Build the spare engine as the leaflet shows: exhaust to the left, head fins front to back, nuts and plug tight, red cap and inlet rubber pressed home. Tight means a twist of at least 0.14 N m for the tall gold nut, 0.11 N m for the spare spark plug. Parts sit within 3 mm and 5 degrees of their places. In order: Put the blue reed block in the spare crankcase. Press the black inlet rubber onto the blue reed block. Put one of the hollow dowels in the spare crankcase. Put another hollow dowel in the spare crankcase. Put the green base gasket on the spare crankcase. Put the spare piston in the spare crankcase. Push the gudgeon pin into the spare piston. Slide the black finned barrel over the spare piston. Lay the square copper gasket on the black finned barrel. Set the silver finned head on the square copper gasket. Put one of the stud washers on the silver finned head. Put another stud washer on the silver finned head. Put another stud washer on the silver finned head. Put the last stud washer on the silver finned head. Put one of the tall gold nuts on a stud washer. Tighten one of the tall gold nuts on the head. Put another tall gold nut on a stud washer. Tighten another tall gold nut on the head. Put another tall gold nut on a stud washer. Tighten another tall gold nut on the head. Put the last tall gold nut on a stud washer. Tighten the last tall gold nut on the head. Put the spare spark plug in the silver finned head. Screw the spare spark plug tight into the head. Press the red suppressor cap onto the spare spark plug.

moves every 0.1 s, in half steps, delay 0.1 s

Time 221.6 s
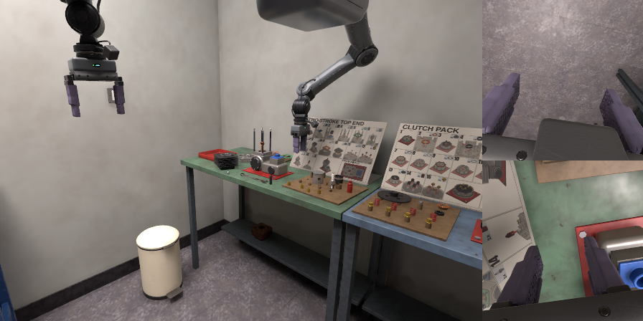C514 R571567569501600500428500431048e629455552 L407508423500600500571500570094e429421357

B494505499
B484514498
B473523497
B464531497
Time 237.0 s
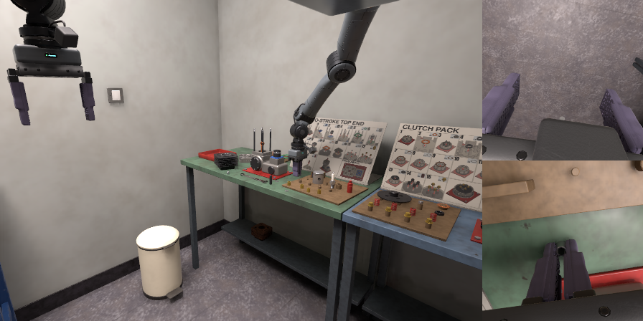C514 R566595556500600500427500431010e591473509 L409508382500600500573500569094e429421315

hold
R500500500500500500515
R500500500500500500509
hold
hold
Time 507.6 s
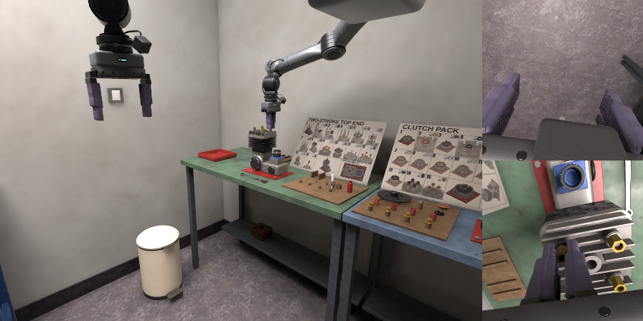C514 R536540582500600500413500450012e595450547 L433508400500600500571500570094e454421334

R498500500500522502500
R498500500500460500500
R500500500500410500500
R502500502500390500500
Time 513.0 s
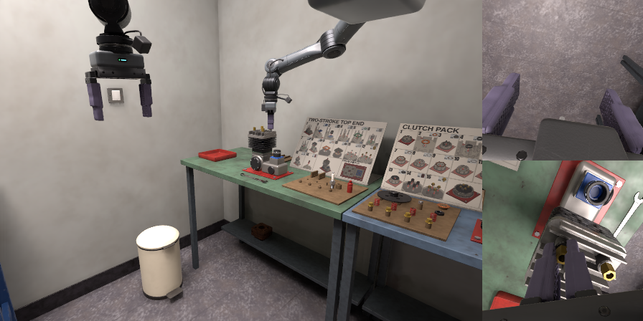C514 R536540582500600500460500408012e595448549 L433508400500600500571500570094e454421334

R498500500500614500500
R498500500500604502515
R498500500500568502507
R498500500500522500500
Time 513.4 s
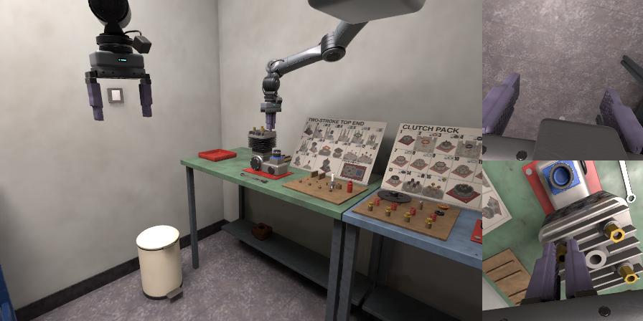C514 R536540582500600500407500465012e596451547 L433508400500600500571500570094e454421334

R498500500500460500500
R498500500500410500500
R500500500500390500500
R502500500500386500500
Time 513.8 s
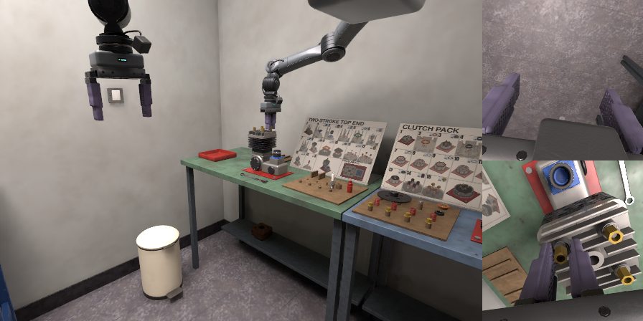C514 R535540582500600500428500431019e595449548 L432508400500600500571500570094e454421333

R502500500500386500500e500476512
R500500500500386500500
R500498502500386500500
R500500500500386500500
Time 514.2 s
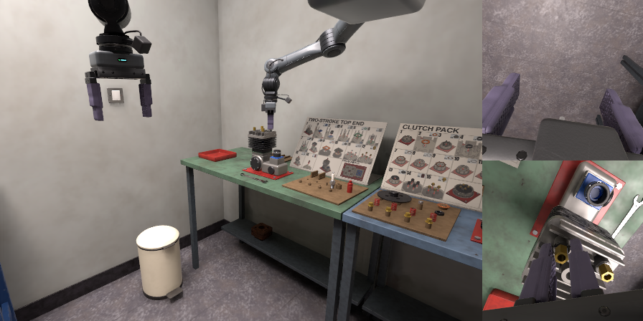C514 R535540582500600500508500400019e595444550 L433508400500600500571500570094e454421333

R502500500500386500500
R500500500500386500500
R500500500500388500500
R500500500500386500500
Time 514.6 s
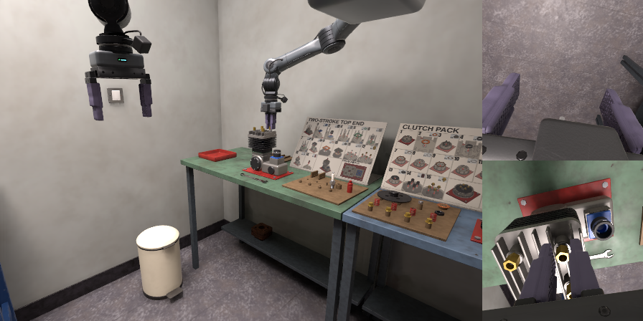C514 R535540582500600500582500442019e594441552 L433508400500600500571500570094e454421334

R500500500500386500500
R498500500500386500500
R498500500500386502500e495474507
R500498500500386502500
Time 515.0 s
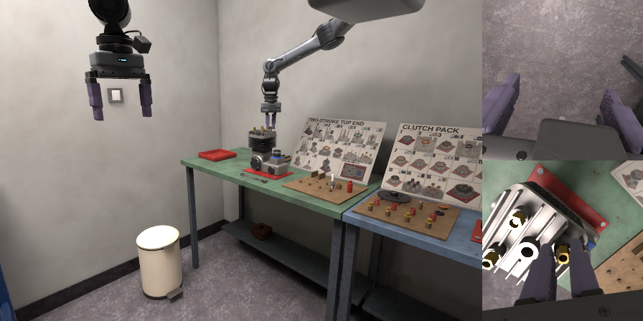C514 R535541582500600500596500526019e593436553 L433508400500600500571500570094e454421334

R502498500500388500500
R500500500500388500500
R498500500500386500500
R500500500500386500500
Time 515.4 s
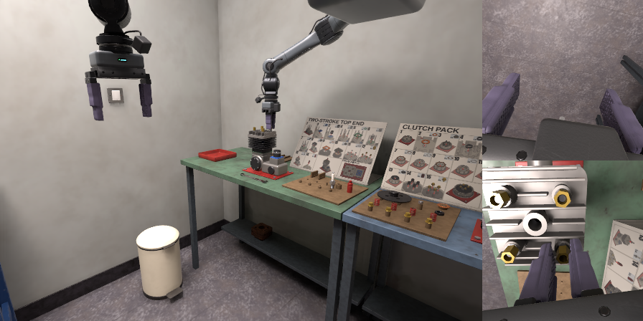C514 R535540582500600500541500591019e591431554 L433508400500600500571500570094e454421334

R500500500500386500500
R500500500500388502500
R500500500500388502500
R500500500500394500481
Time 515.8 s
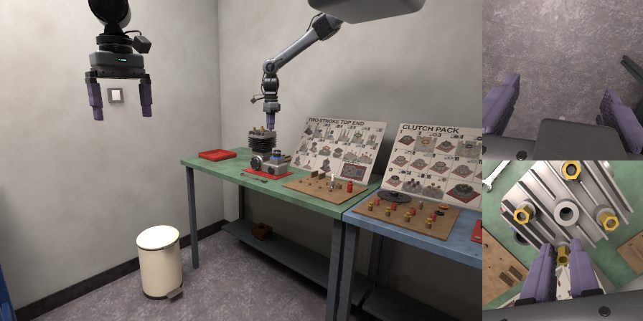C514 R535541582500600499456500590019e588426554 L433508400500600500571500570094e454421334

R500500500500434500500
hold
hold
hold
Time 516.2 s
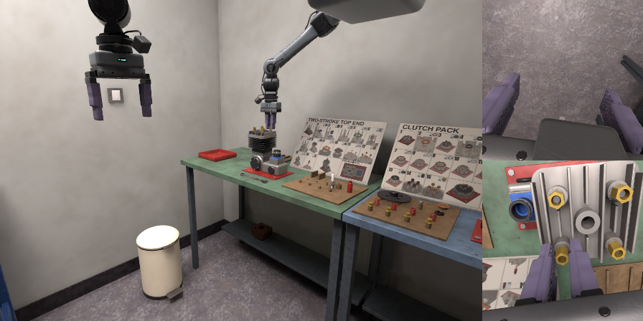C514 R536541582500600499425500566013e587424555 L433508400500600500571500570094e454421334

hold
hold
hold
R500500500500548500500
R498500500500596500500
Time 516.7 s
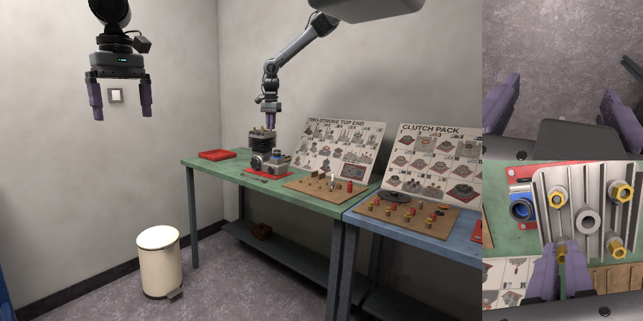C514 R535541582500600499436500577012e588425554 L433508400500600500571500570094e454421334

R500500500500612500500
R500500500500612500500
R500500500500612500500e511516498
R500500500500612500500
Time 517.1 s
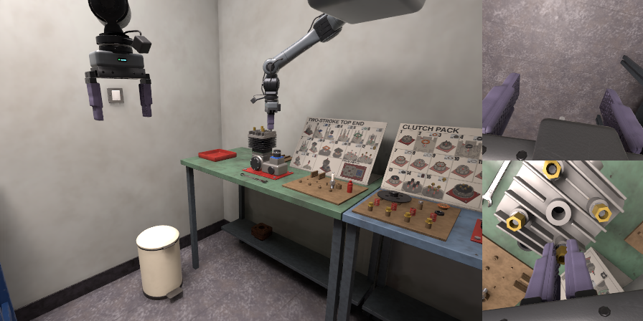C514 R535541582500600500517500599012e591430554 L433508400500600500571500570094e454421334

R500500500500612500500
R500500500500614500500
R498500500500614500500
R498500498498612500500
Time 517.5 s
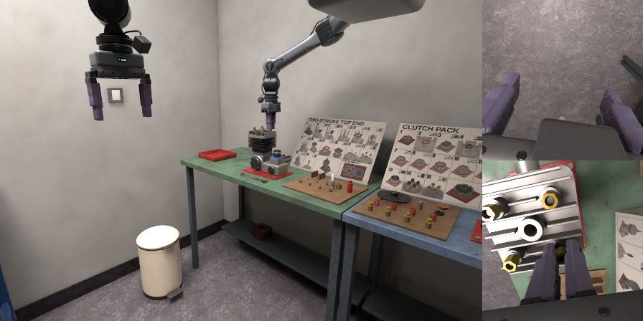C514 R536541582500600500587500550012e593435553 L433508400500600500571500570094e454421334

R498500498498612500500
R498500498500612500500
R498500498500612500500
R498500498500612500500
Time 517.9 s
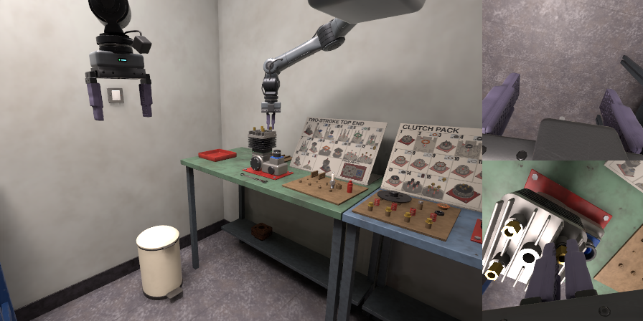C514 R536541582500600500594500466012e594440552 L433508400500600500571500570094e454421334

R498500498500612500500
R498500498500612502500
R498500500500612502500e503512496
R498500500498614502500
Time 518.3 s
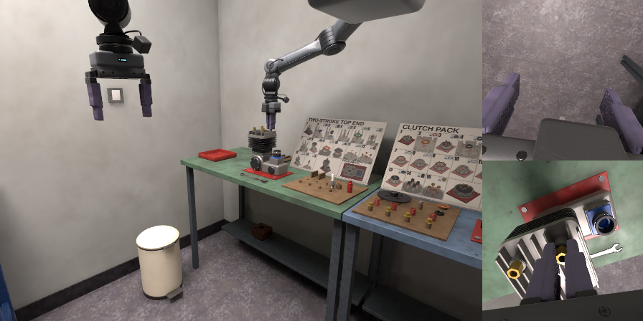C514 R536541582500600500535500406012e595444550 L433508400500600500571500570094e454421334

R498500500498614502500
R498500500500612500500
R498500500500612500500
R498500500500612500500
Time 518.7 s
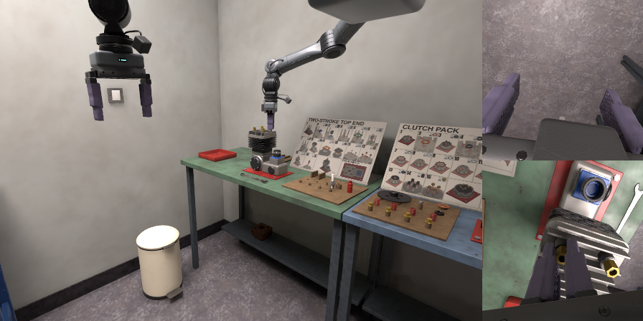C514 R536541582500600500451500413012e595448548 L433508400500600500571500570094e454421334

R498500500500614500500
R498500500500606500514
R498500500500568502507
R498500500500522502500
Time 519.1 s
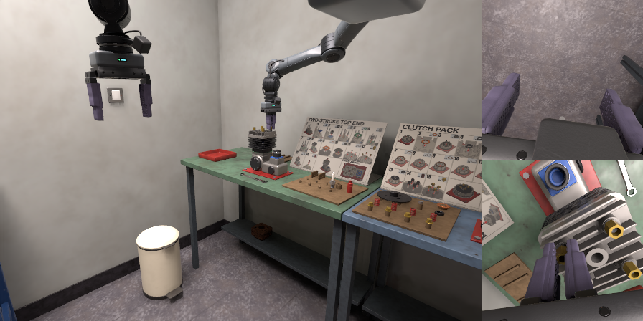C514 R536541582500600500405500468012e596451547 L433508400500600500571500570094e454421334

R498500500500462500500
R498500502500410500500
R502500502500388500500
R502500500500386500500e502476513
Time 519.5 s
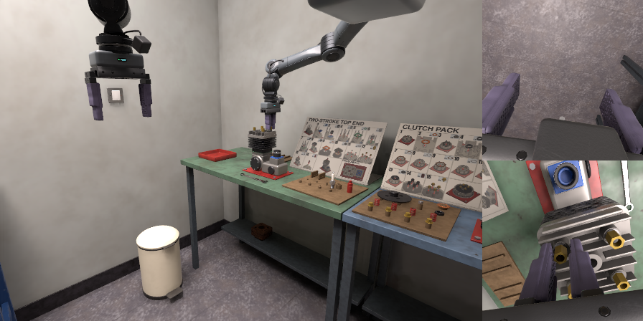C514 R535541582500600500436500423019e595449548 L433508400500600500571500570094e454421334

R500500500500386500500
R500498500500386500500
R500500500500386500500
R500500500500386500500
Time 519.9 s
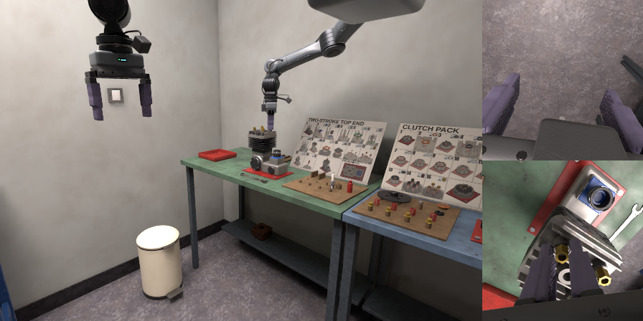C514 R535541582500600500519500402019e595445550 L433508400500600500571500570094e454421333

R500500500500388500500
R500500500500388500500
R500500500500386500500
R500500500500386500500
